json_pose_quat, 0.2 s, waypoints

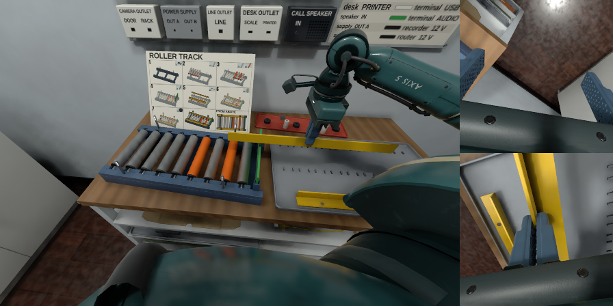R 335 -372 157, -1 0 -100, 85 -52 -1, 4. L 433 340 257, 0 0 -100, 0 100 0, 110. Base. Head -24 45. Camera 103 -34 455, 64 -29 -71, -41 -91 0
{"right": {"position": [0.335, -0.372, 0.157], "rotation": [0.004, -0.873, -0.488, 0.003], "gripper": 0.004}, "left": {"position": [0.433, 0.340, 0.257], "rotation": [0.001, 0.001, 1.000, 0.000], "gripper": 0.110}, "base": [0.000, 0.000, 0.000], "head": [-0.423, 0.788]}

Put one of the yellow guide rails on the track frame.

{"right": {"position": [0.383, -0.327, 0.157], "rotation": [0.001, -0.874, -0.485, -0.002], "gripper": 0.000}, "left": {"rotation": [0.001, 0.001, 1.000, -0.001]}}
